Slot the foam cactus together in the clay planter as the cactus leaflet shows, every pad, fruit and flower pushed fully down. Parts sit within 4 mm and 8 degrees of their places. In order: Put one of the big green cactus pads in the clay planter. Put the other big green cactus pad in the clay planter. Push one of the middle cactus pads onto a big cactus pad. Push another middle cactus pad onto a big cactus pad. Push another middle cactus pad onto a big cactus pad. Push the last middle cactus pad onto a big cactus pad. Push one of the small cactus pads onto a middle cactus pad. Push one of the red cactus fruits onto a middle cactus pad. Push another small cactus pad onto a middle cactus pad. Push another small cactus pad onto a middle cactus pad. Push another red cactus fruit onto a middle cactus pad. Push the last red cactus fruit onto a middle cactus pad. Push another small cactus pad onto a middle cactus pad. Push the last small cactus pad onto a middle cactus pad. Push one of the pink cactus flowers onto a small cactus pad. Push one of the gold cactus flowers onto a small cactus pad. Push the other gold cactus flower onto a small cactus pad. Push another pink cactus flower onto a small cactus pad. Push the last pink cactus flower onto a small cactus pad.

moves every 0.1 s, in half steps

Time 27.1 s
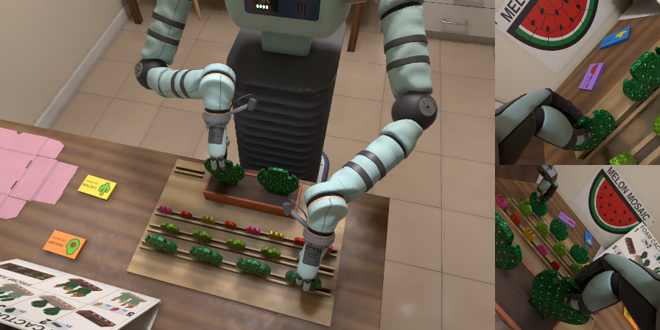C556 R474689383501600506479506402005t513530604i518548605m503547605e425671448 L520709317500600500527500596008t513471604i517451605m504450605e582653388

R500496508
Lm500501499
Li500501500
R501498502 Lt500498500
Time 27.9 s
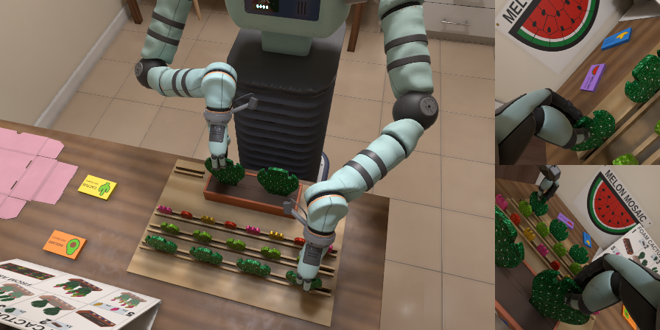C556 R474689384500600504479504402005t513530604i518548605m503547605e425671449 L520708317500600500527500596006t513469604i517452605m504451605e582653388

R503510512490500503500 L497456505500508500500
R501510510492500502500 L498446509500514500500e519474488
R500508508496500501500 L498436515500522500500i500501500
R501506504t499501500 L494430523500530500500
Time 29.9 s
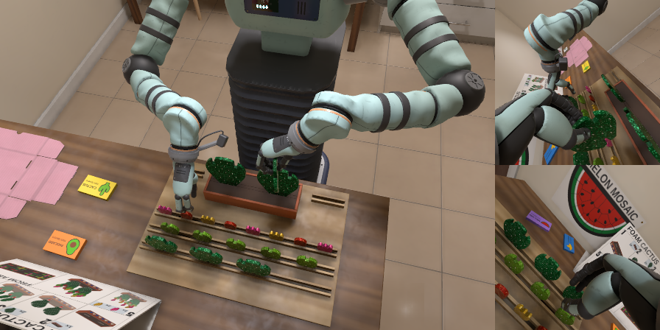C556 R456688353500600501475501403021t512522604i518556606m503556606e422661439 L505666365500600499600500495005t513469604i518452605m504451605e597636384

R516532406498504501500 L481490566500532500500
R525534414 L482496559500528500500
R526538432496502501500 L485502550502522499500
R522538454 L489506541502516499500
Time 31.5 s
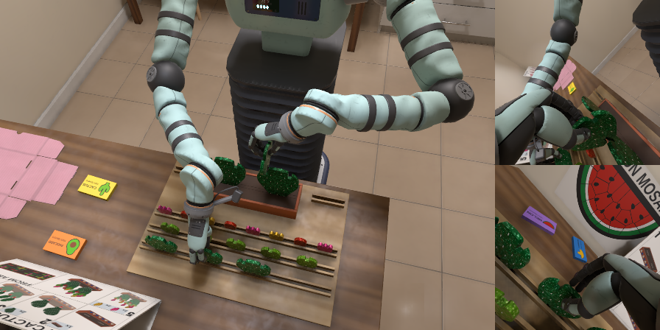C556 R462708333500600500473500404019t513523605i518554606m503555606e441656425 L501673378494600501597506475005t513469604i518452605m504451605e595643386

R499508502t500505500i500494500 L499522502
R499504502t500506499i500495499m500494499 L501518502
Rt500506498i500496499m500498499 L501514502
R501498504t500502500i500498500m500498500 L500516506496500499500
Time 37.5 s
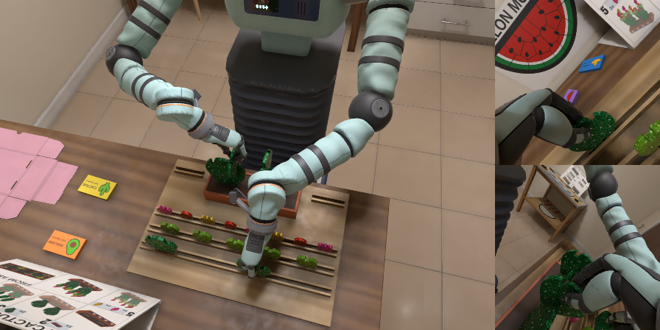C556 R481681383506600504596495471004t513531604i518547605m503548605e412655442 L490709325500600500527500596005t513470604i517453606m504451605e558652389

R502494501t500499500i500501500m500501500 L503464503
Rt500498500i500502500m500501499 L506448507500510500500t501496499i500502499
Rt500498500i500502500m500502499 L513436509500522500500
Rt500497500i500503500m500503500 L523432516500532500500i500503499
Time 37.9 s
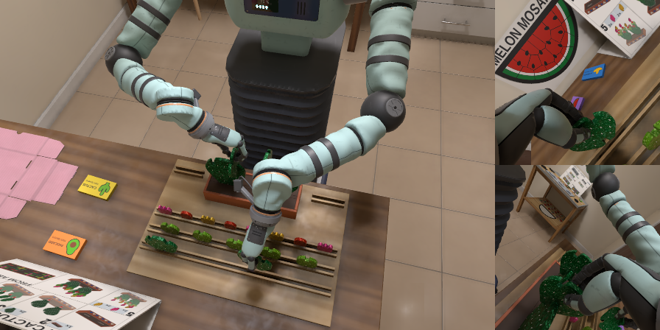C556 R481681383506600504596495471008t512529604i518549605m503550605e412654442 L492697326500600499538501592004t513469604i518453605m503451605e564650386

R501492504i500504500m500504500e504504499 L536434525500540500500m500501500
R501474504t500498500 L544440529500544500500
R499460498500502500500t500498500 L545448533502546499500
R477462479500516500500i500501500 L545456535502546499500e568474497
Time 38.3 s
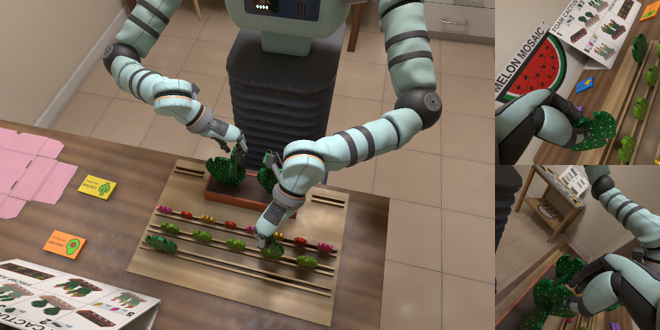C556 R480675382506600503595495469014t512526604i518553605m503553605e412653440 L501685332500600499567501575004t513469604i518453605m503452605e581647385

R453476459501532502500t500497500i500503500m500503500 L544460537502546499500
R439492449501544502500t500497500i500503500 L539464541502546499500
R434508446501552502500i500503500 L537468543502546499500
R435516448499554504500 L536468546502548499500
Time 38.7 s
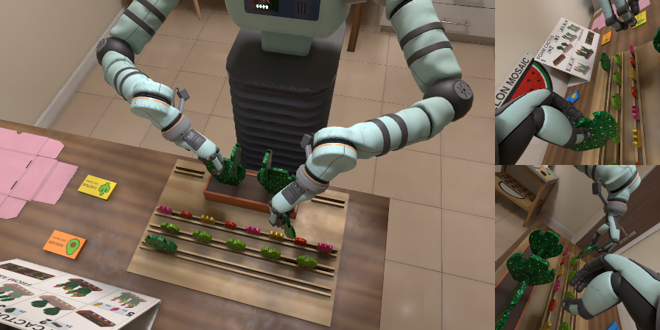C556 R467675370506600503578497438020t512523604i518556605m503556605e408649442 L510678341500600498588501547004t513469604i518453605m503452605e594642385

R440518451499554504500 L533468549502548499500
R444518452499556504500e504510505 L528472554502546499500
R445520455499556504500 L523474558504546499500
R446524457499554504500 L518474561504546499500
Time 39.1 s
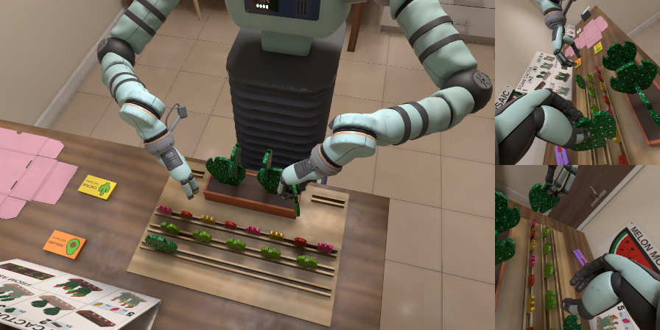C556 R454680359504600501547499411020t512523604i518556605m503556605e408650443 L516673353500600499599500513004t513469604i518453605m503452605e602639387

R447526455499554504500 L511476568502546499500
R447530455499556504500 L503478568502542499500
R448534457497556505500 L499482567502538501500
R448538457497554505500 L495486562502532501500
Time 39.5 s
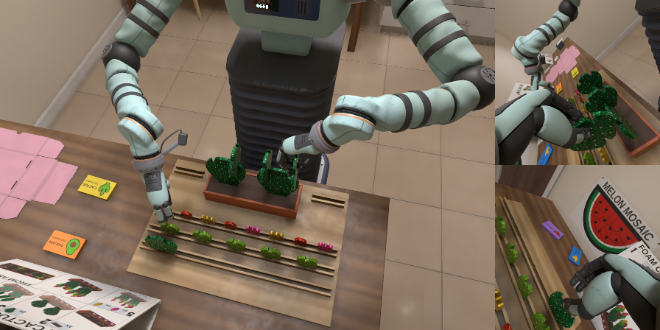C556 R444686350502600500511500401020t512523604i518556605m503556605e411652441 L516669366500600499599500486004t513469604i518453605m503452605e605637388

R450544458499550504500 L492490552502524499500
R458550464499544504500 L492496538502516499500
R469550473499536504500 L496504522502510499500
R482542487499524502500 L499504511
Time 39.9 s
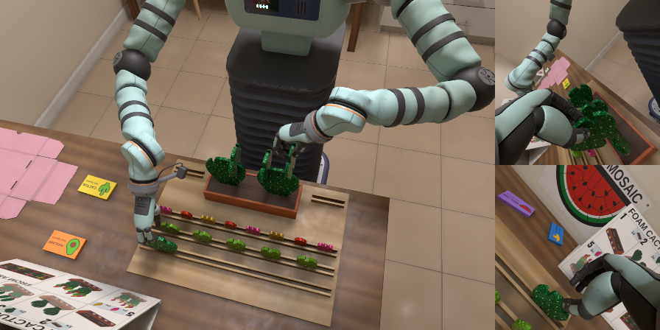C556 R434698341501600501476501403021t512523604i518556605m503556605e418654436 L515669374500600500596500472004t513469604i518453605m503452605e605637388

R493532498499512502500
R499518502
R501504502498502501500
hold
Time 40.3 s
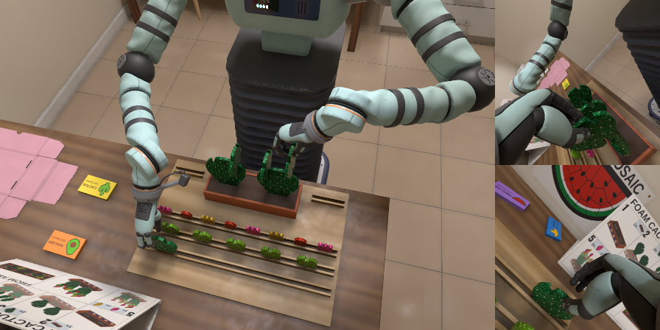C556 R433702341500600500472500404021t512523604i518556605m503556605e420656436 L515669374500600500596500472004t513469604i518453605m503452605e605637388

hold
R501508502 L503502503499494504500
R501520502 L505508503498488509500
R501522504 L503512503498492507500
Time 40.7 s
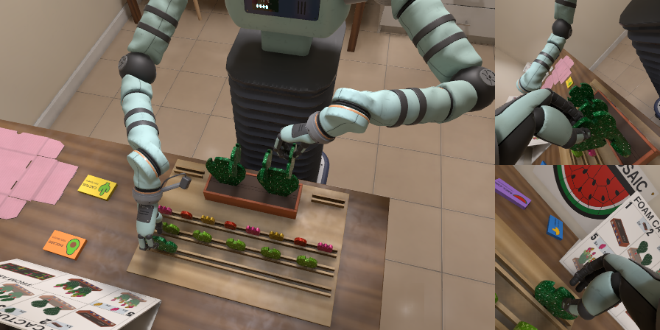C556 R433705341500600500472500404021t512523604i518556605m503556605e421657436 L515671374496600499597503477004t513469604i518453605m503452605e607639390

R501522504t500502500i500498500m500498500 L501516502
R499516502t500504500i500496500m500496500 L501520502
R499510502i500496500m500496500 L501522502
R501504502i500496500m500496500 L499518502
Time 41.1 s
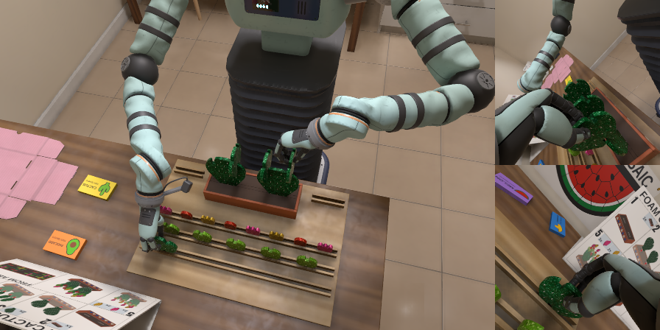C556 R433709341500600500472500404014t512526604i518553605m503552605e422658436 L515676374496600499597504477004t513469604i518453605m503452605e607642391

R501502502t500503500i500495500m500496500 L499512502
Rm500496500 L501514502498498501500
Rt500503500 L501520504
Rt500499500m500501500 L501516504e496520507
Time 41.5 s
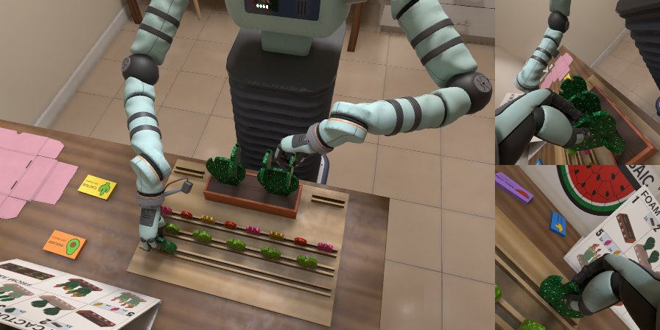C556 R433709341500600500472500404007t512529604i518549605m503548605e423658436 L515680375496600498598504478004t513469604i518453605m503452605e607645393

Rt501502499i500497499m500499499 L499510502
L499504502
L501500502
Rt500502500m500499500
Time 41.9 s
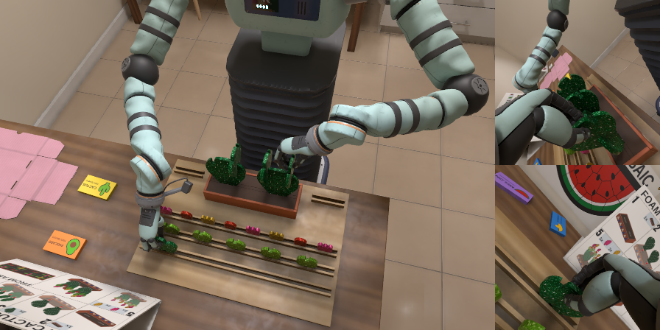C556 R433709341500600500472500404006t513529603i518547605m503548604e423658436 L515681375496600498598504478004t513469604i518453605m503452605e607647393

hold
R501494504 Lt500498500i500501500
R501480504 L499496502t500499500
R499462504500498500500 Lt500501500i500499500m500499500
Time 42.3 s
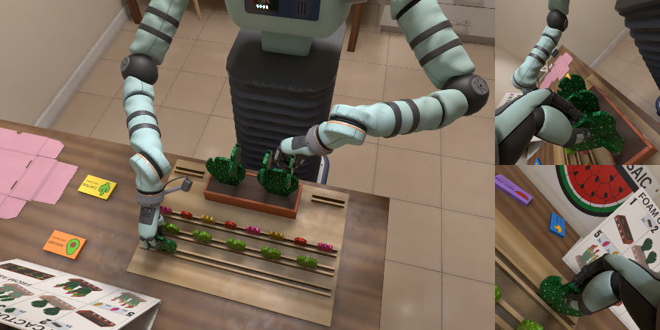C556 R434707341500600500473500404006t513529604i518547605m503548605e422658436 L515681375496600498598504478005t512470604i518453606m503452605e607647393

R498446509500488500500 L501496502t500501500m500498500
R499436517500478500500 Lt500502500i500498500m500497500
R499432534500468500500 L501494502t500503500i500497500m500497500
R499432548500458500500 L499490502t500503500i500497500m500497500
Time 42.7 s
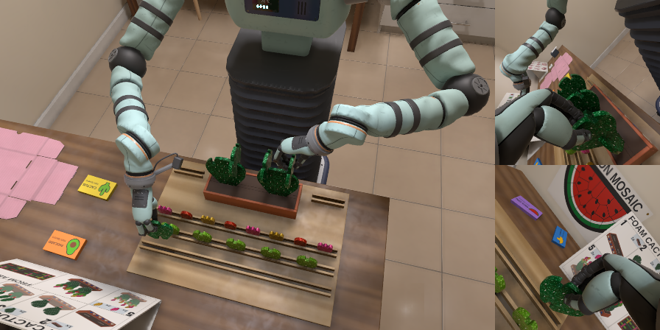C556 R433695345499600499488499401006t513529604i518547605m503548605e415655440 L515681374496600498598504478009t512472604i518451606m503449605e607647393

R502438556502454499500 L499470504i500496500
R506444557502454499500 L496454499502494499500t500502500
R510452557501454498500 L472462475503478497500
R516456556501454498500 L446480451503460495500t501502500i500498500m500498500
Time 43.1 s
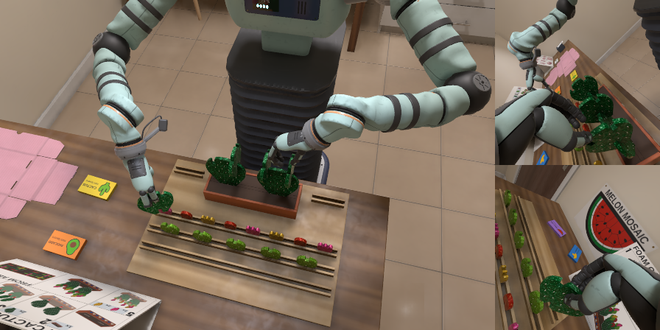C556 R435682359499600499527499404006t513529604i518547605m503548605e404650448 L511673371498600500599502490015t512474604i518447606m503447605e605642390

R519462553502454499500 L435498442503448495500t501503500i500497500m500497500
R525464551502452499500 L435512442505442494500
R531464551502452499500 L440520444503440495500t500502500
R537466550502454499500 L446526449503440495500
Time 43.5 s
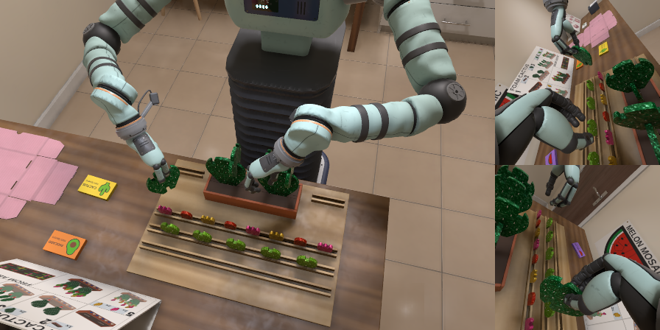C556 R441675369499600499559500419006t513529604i518547605m503548605e399646453 L497677357502600504594497533020t513477604i518444606m503444605e590641384

R543468548501454498500t500502499 L449532454503440495500e429516493
R548472544501454498500 L452536458500440494500
R555474545502454499500 L455544459502440493500
R558476544502454499500t500502500 L457550460503442495500
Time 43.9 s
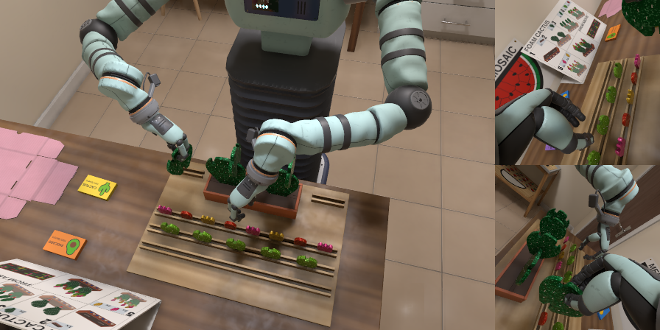C556 R452669379499600499583500444005t513530603i518547605m503548605e397644453 L487686348505599509570490571021t513477604i518444606m503444605e574644383

R561480539502456499500 L463558465501442496500
R562484536502462499500 L468566470500444494500
R557490531502470499500 L477570478500450494500
R547498526502476499500m500499500 L486566487501460496500
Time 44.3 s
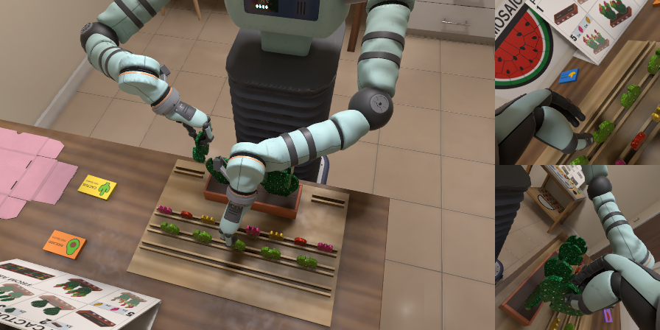C556 R464667386499600500595501468005t513530604i518547605m503548605e400643448 L480701341505599514537486592021t513477604i518444606m503444605e557647386

R532504518499484498500 L494554495499474498500
R517510510499492498500 L500540500498484499500
R509508504502496499500t500503499 L501520504
L503504503
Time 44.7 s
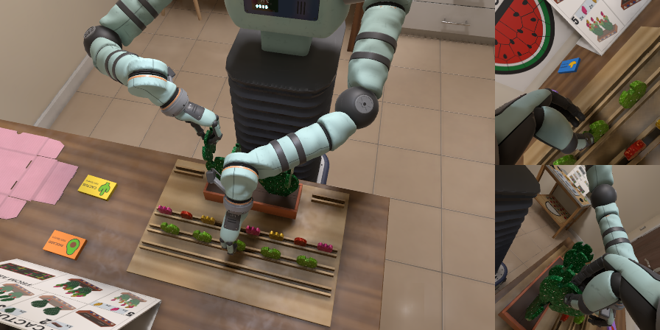C556 R467669388500600500596500474005t513530604i518547605m503548605e401644447 L479709341504599514527486595021t513477604i518444606m503444605e551650390

hold
Rm500498500
hold
hold
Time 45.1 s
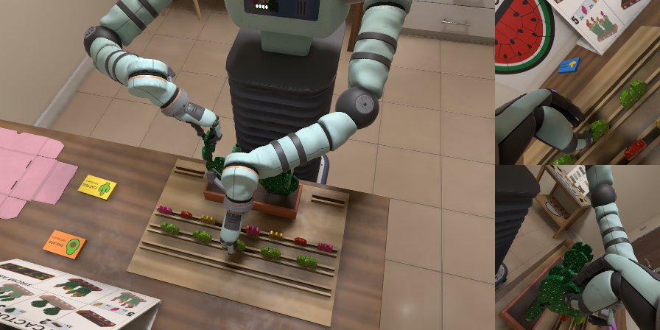C556 R467669388500600500596500474005t513530604i518547605m503547605e401644447 L479709341504599514527486595021t513477604i518444606m503444605e551650390

hold
hold
hold
R501498504494500500500 L504508501
R502500506489500499500 L504520501501498502500
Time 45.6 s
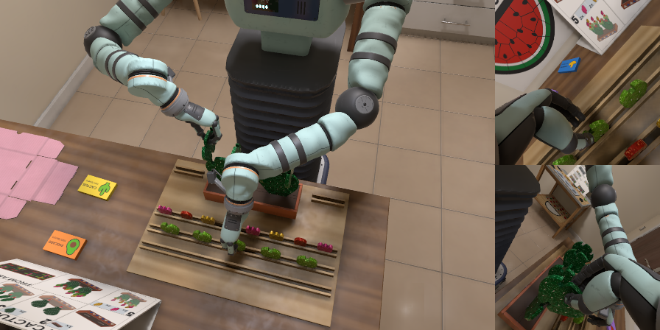C556 R467669388500600500596500474005t513530604i518547605m503547605e401645447 L479709341504599513527486595021t513477604i518444606m503444605e551650390

R502502506489500499500 L502524501
R501504504491500498500 L501524502t500497500i500504500m500502500
R502510501496500499500 L501518504t500495500i500506500m500504500
R502514501 L503510503t500495500i500506500m500504500
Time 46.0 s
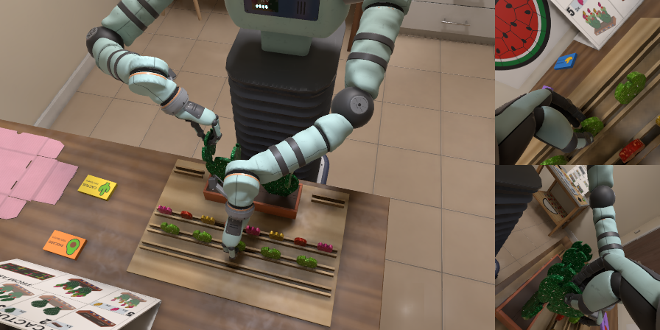C556 R467671388501600492596497474005t513530604i518547605m503547605e401648450 L479716341504599514527486595016t513475605i518447606m503446605e549652392

R502520501e510522505 L502504501t500495500i500505500m500504500
R502522501 L502500501t500496500m500504500
R502518501 Lt500498499i500503499m500501500
R503514503498500501500 Lt500496499i500504499m500501500
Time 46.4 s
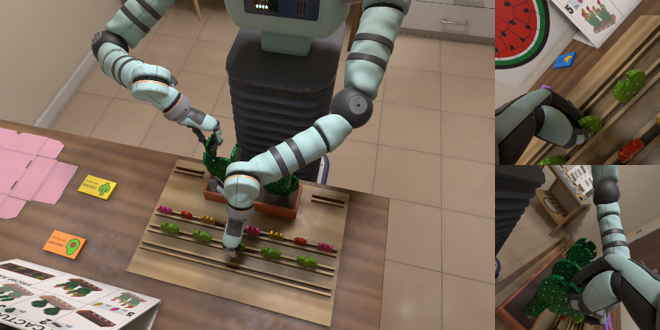C556 R467676388501600492596497474005t513530604i518547605m503547605e402652452 L480717341503599514527486595007t513471605i518452606m503450605e549652392

R504516505494500502500
R504518507492500502500
R504516507
R504510505 Lt500497499i500504499m500501500
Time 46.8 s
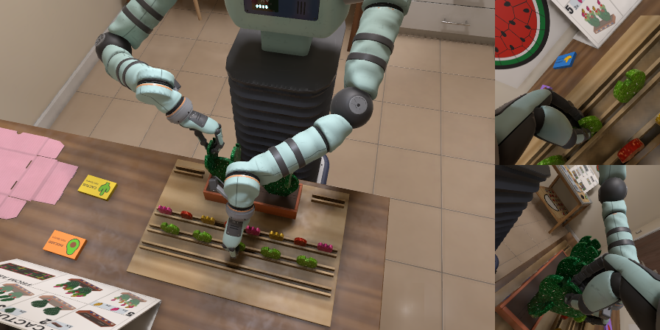C556 R467680389500599489597497474005t513530604i518547605m503547605e403655455 L480717341503599514527486595006t513470604i518453606m503450605e549652392

R502504501
hold
hold
hold
hold
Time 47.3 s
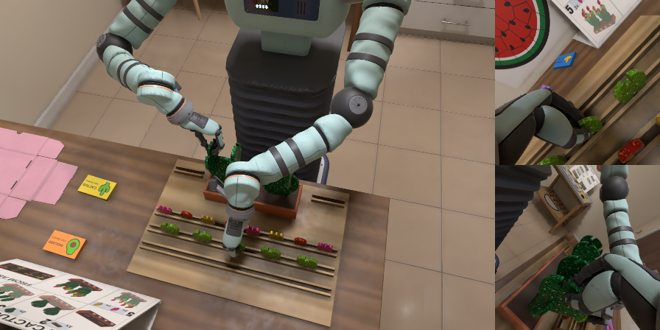C556 R467681389500599489597497474004t513530604i518547605m503547605e403655455 L479717341503599514527486595005t513470604i518453606m503451605e549652392

hold
hold
R505498503
hold
R502498501
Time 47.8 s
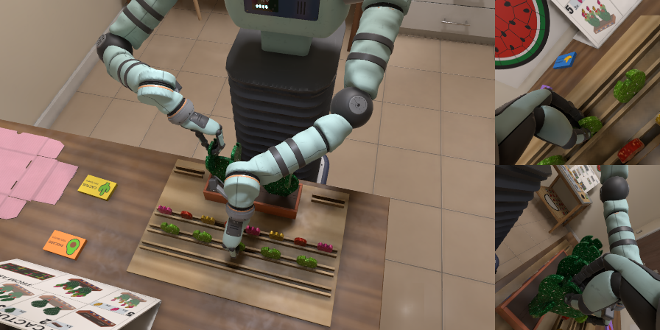C556 R468681389500599489597497474004t513530604i518547605m503547605e403655455 L479717341503599514527486595005t513470604i518453606m503451605e549652392

hold
Rt500502500m500499499
R502496501t500501500i500499500 L502484501
Rt500499500i500501500m500501500 L502470501
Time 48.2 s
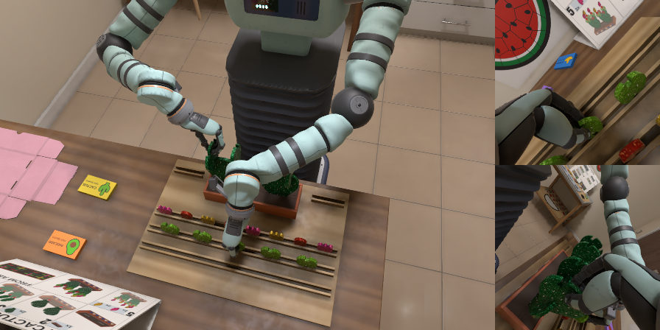C556 R467681389500599489597497474005t513530604i518547605m503547605e403655455 L479715341503599514527486595005t513470604i518454606m503451605e549652392

Rt500499500i500502500 L505460503
R502496501t500498500i500502500m500503501 L507450504t501496499i499503499
R502494501t500497500i500503500m500503500 L514442506
R502490501i500503500m500504500 L524436510498500501500e536484479
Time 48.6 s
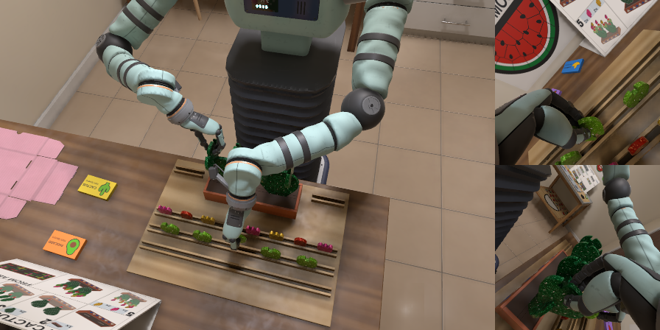C556 R467680389500599489597497474010t512527604i518550605m503550605e403655454 L481704342503599513527486595005t513469604i518454606m503451605e554650389

R503472503i500503500m500504500 L533434513
R498456501501504502500i500503500 L542434517498500501500
R481458485505520503500t500499500 L548436522
R467470466511536503500t500497501i500503501m500503500 L552440522498502499500
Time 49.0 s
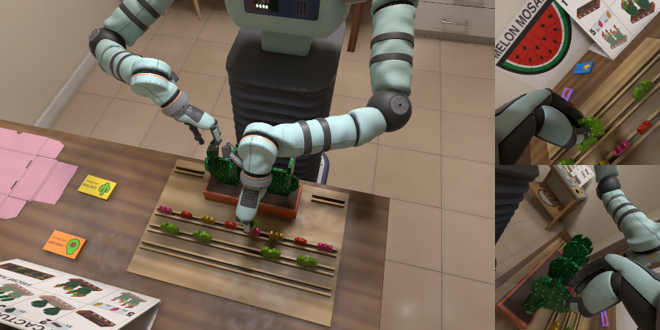C556 R464673387498600492593499464015t512526604i518553605m503553606e401650452 L491690345502599511527489596004t513469604i518454606m503451605e566648385

R467498451513546502500i500503501 L553442524
R476524445514552504500t500497500 L554444528500500500500
R492538444514554506500e528512467 L555446532498500501500
R510542447514554506500 L554448536
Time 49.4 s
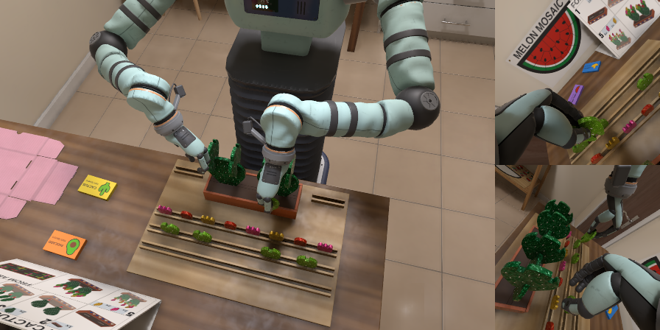C556 R460679375494600506572508431020t512523604i518556606m503556606e404648447 L502678352502600508528492596004t513469604i518454606m503451605e579646384

R522540452514554504500 L551450539500500500500
R527540457514554504500 L550448544498500501500
R530542460514554506500 L544450550
R533542461514554506500 L537454556499500498500
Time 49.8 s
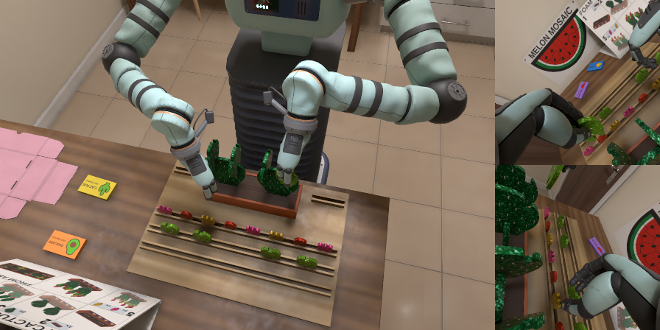C556 R466689365496598521538520410021t512522604i518556606m503556606e413649437 L512667361501600506528494596004t513469604i518454606m503451605e590641384

R533544463512554505500 L529460558499500498500
R534548465512554505500 L522466560500500500500
R532554468514552506500 L513474559500500500500
R530558473514550504500 L507486554
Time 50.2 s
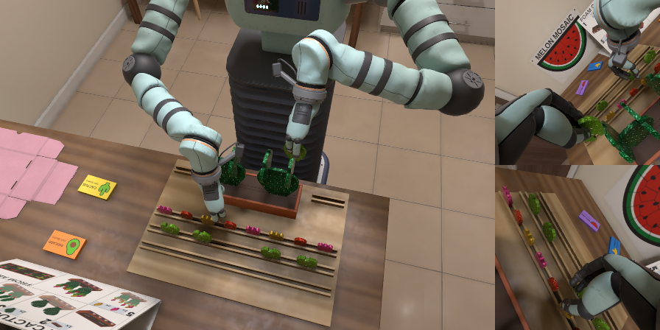C556 R473700357504595532499532405021t512522604i518556606m503556606e427651428 L517661374501600504528496596004t513469604i518454606m503451605e595634383

R524558481509544504500 L501500541
R517554487507536504500 L498512530500502500500
R508546493505522503500 L499516517
R504534501501512502500 L500514508
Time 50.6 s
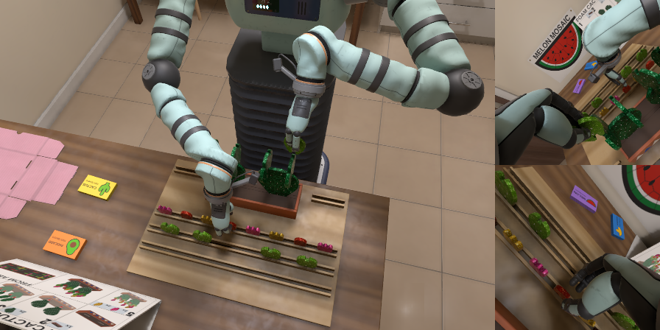C556 R476712354510593537477538410021t512522604i518556606m503556606e439653424 L517664379501600504529496596004t513469604i518454606m503451605e594634382

R501518504 L499508504
R501504502500502500500 Lt501497500m500501499
hold
hold
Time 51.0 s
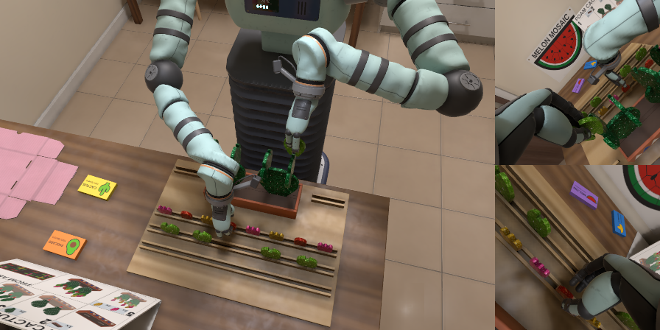C556 R476714354510592537475538411021t512522604i518556606m503556606e440654424 L517665379501600504529496596005t513470605i518454606m503451605e595635383

R499496504
Lt501498499i500502499
L497496503t501499499
Lm500499500
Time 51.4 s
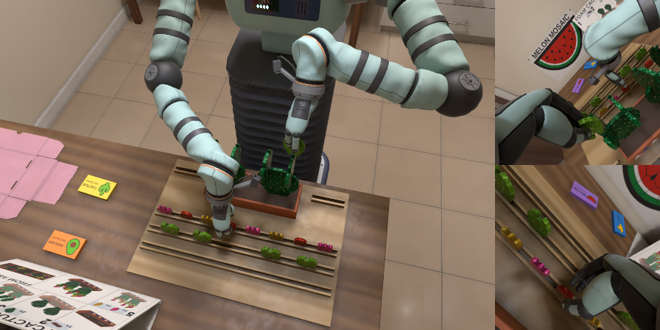C556 R476714355510593536475538411021t512522604i518556606m503556606e440654424 L516665379501600504529496596005t513470604i518454605m503451604e594635383

Lt501497499
Lt501496499m500500501
R501496502 Li500503499m500501500
hold
